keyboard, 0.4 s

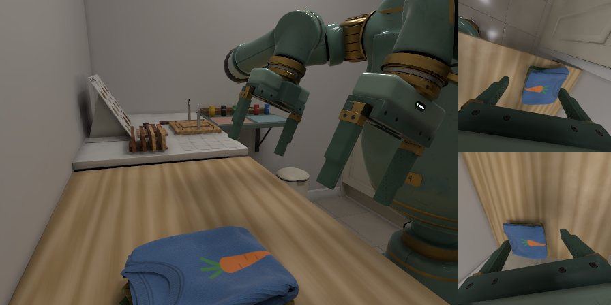R 57 134 524, -33 92 -19, 83 38 40, 100. L 158 136 322, -36 92 -13, -83 -38 -40, 100. Base. Camera 347, 0 29 96, 100 -2 0

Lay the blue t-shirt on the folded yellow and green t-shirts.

R> d2 r8 w5 L> d4 r8 s2
